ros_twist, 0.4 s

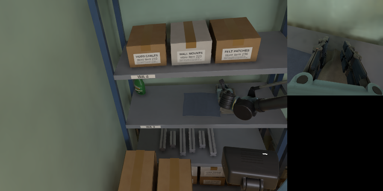R 345 721 40, 70 61 -39, 67 -75 3, 39. Camera -683 70 958, 43 66 -62, 77 -62 -12

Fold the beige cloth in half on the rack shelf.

twist: {linear: {x: -0.001, y: 0.001, z: -0.018}, angular: {x: 0.00, y: 0.00, z: 0.00}}
gripper: {position: 0.039}
